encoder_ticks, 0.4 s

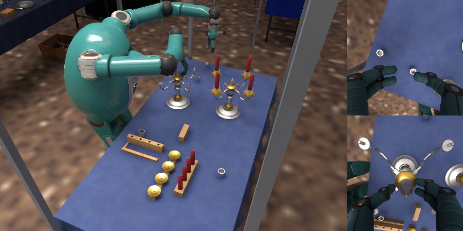R joints 98 20 -74 94 -89 89 -87, 360 95 972, 2 1 -100, 100 1 2, 40, tips 0 -29 145, 12 28 147, -12 28 146. L joints 76 65 -60 70 -91 92 -63, 545 389 966, 0 0 -100, 12 -99 0, 30, tips 0 24 129, 12 -23 130, -12 -23 130. Torso joints 487. Base. Camera 516 -1295 1883, -10 75 -66, 99 12 -2
3164,2271,1211,3114,1030,3057,1058,40,0,-29,145,12,28,147,-12,28,146,2911,2792,1361,2840,1008,3093,1334,30,0,24,129,12,-23,130,-12,-23,130,487,0,0,2048

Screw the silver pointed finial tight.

3162,2274,1212,3114,1028,3056,474,40,0,-28,145,12,29,147,-12,29,146,2911,2792,1361,2840,1008,3093,1334,30,0,24,129,12,-23,130,-12,-23,130,487,0,0,2048
